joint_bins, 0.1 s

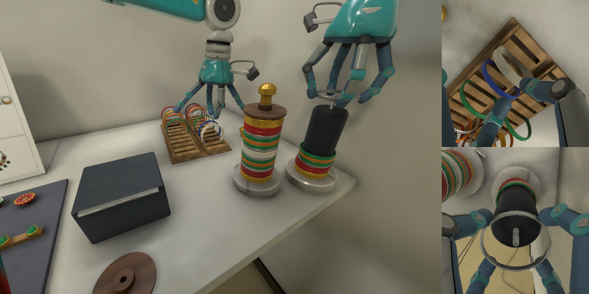R joints 95 6 -70 49 89 -92 135, 509 55 988, -1 0 -100, 28 -96 0, 61, tips 0 -36 123, 37 0 123, 0 38 123, -37 0 123. L joints 75 59 -78 87 -88 84 -79, 499 311 904, -8 5 -100, -53 -85 0, 16, tips 0 15 123, 92 0 112, 0 -15 123, -96 0 108. Torso joints 449. Base. Head 34 31. Camera 151 51 1064, 70 48 -52, 56 -83 0

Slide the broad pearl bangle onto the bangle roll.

125 127 127 127 126 131 127 93 128 128 128 128 128 128 128 128 128 128 128 128 127 127 128 127 127 127 128 33 128 128 128 128 128 128 128 128 128 128 128 128 128 128 128 128 128 128
